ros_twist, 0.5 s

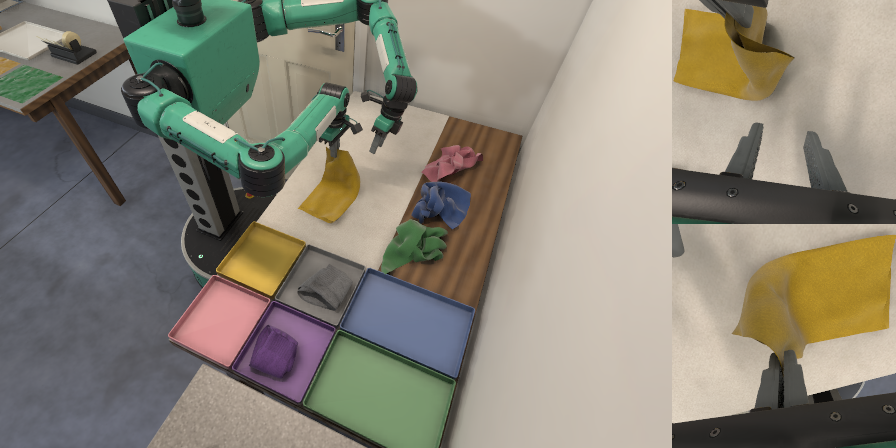R 478 38 132, 2 -1 -100, -13 -99 0, 2. L 598 100 155, -21 -17 -96, 8 98 -19, 42. Base. Camera 894 -853 1013, -26 56 -79, 91 42 0

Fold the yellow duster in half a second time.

right_twist: {linear: {x: 0.012, y: 0.097, z: -0.046}, angular: {x: -0.19, y: -0.06, z: -0.01}}
right_gripper: {position: 0.000}
left_twist: {linear: {x: 0.018, y: 0.067, z: -0.030}, angular: {x: -0.11, y: 0.08, z: 0.02}}
left_gripper: {position: 0.042}
cmd_vel: {linear: {x: 0.000, y: 0.000}, angular: {z: 0.000}}
